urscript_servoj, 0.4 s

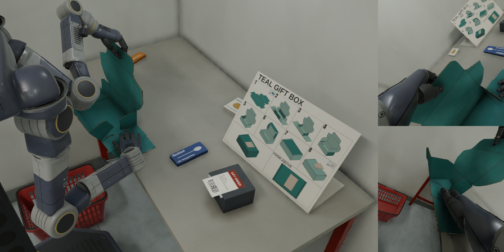R joints -34 -11 18 89 57 -51 -76, 361 -8 759, 13 27 -95, 40 87 30, 30, tips 56 104 74, 27 143 97, 4 154 101, -18 145 98, -40 123 85. L joints -38 57 64 115 -22 -111 -62, 478 206 1063, 8 -2 -100, -93 37 -8, 0, tips 17 -63 119, 20 -75 125, 3 -68 127, -13 -66 121, -27 -86 110. Torso joints 634. Base. Camera -60 -913 1774, 47 59 -66, 78 -62 0
servoj([-0.5867, -0.1878, 0.3186, 1.5453, 0.9960, -0.8912, -1.3191]) # right
rq_move(176) # right
set_thumb([0.056, 0.104, 0.074]) # right
set_index([0.027, 0.143, 0.097]) # right
set_middle([0.004, 0.154, 0.101]) # right
set_ring([-0.018, 0.145, 0.098]) # right
set_little([-0.040, 0.123, 0.085]) # right
servoj([-0.6632, 0.9970, 1.1138, 2.0135, -0.3770, -1.9356, -1.0806]) # left
rq_move(255) # left
set_thumb([0.017, -0.063, 0.119]) # left
set_index([0.020, -0.075, 0.125]) # left
set_middle([0.003, -0.068, 0.127]) # left
set_ring([-0.013, -0.066, 0.121]) # left
set_little([-0.027, -0.086, 0.110]) # left
set_torso([0.634])
set_base([0.000, 0.000, 0.0000])

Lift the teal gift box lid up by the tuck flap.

servoj([-0.5904, -0.1789, 0.3168, 1.5407, 0.9554, -0.9011, -1.2896]) # right
rq_move(186) # right
set_thumb([0.056, 0.104, 0.075]) # right
set_index([0.027, 0.141, 0.099]) # right
set_middle([0.005, 0.148, 0.107]) # right
set_ring([-0.017, 0.144, 0.099]) # right
servoj([-0.6753, 0.9768, 1.1246, 2.0411, -0.3780, -1.9458, -1.0820]) # left
set_thumb([0.016, -0.085, 0.104]) # left
set_index([0.020, -0.067, 0.124]) # left
set_middle([0.005, -0.038, 0.111]) # left
set_ring([-0.012, -0.066, 0.121]) # left
set_little([-0.027, -0.088, 0.110]) # left
